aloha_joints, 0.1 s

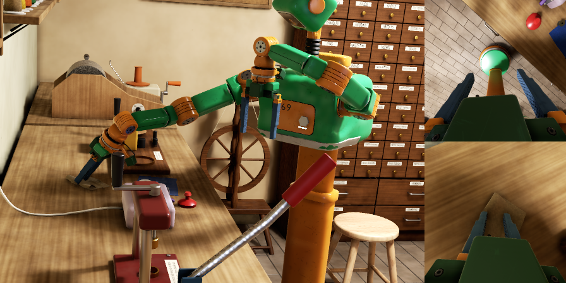R joints 52 41 -32 42 17 -73 71, 445 -509 16, 15 -57 -81, -98 -22 -2, 30. L joints 112 2 -76 91 -67 103 -85, 277 -30 226, 0 0 -100, 0 -100 0, 80. Torso joints 804. Camera 1732 752 607, -82 -52 -25, -55 83 8
[1.956, 0.028, -1.324, 1.586, -1.171, 1.804, -1.484, 1.00, 0.916, 0.721, -0.555, 0.736, 0.288, -1.273, 1.233, 0.37, 0.804]

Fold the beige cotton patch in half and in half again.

[1.957, 0.030, -1.322, 1.590, -1.170, 1.804, -1.482, 1.00, 0.895, 0.787, -0.525, 0.872, 0.329, -1.361, 1.201, 0.37, 0.804]
